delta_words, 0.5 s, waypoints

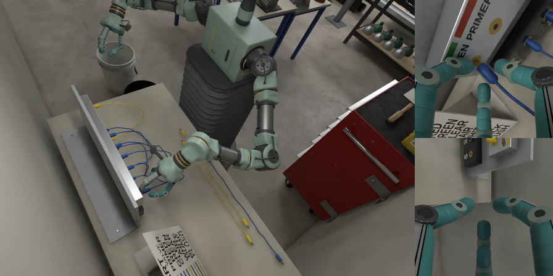R -286 724 847, -22 66 -72, -91 -40 -8, 26, tips 0 -21 147, 18 11 146, -18 11 146. L -42 823 302, -63 66 -41, -19 37 91, 30, tips 0 23 147, 19 -11 147, -20 -12 147. Base. Camera 1018, 17 83 54, 98 -20 0

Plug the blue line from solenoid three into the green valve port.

R right 0 open 1t500500500i500500500m500500500 L right 13 down 17 away 6 tipnear 14 ccw 1 tipleft 19 open 1t500500500i500500500m500500499 B500500500
